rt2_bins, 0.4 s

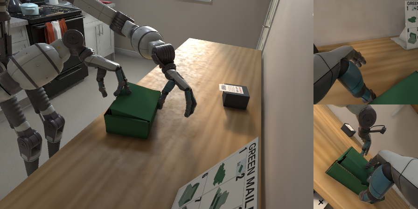R 636 -64 957, 32 -16 -93, 94 21 28, 59, tips 16 13 153, 31 117 157, 6 68 153. L 886 -2 909, 0 -50 -86, -100 1 0, 101, tips 21 3 153, 30 -118 155, 6 -118 155. Base. Camera 1086 -781 1416, -29 80 -52, 92 38 7

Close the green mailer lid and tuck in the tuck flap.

0 129 128 125 120 163 128 132 128 128 128 130 127 128 128 128 128 128 128 128 128 128 128 34 129 127 128 128 128 128 128 128 128 128 128 128
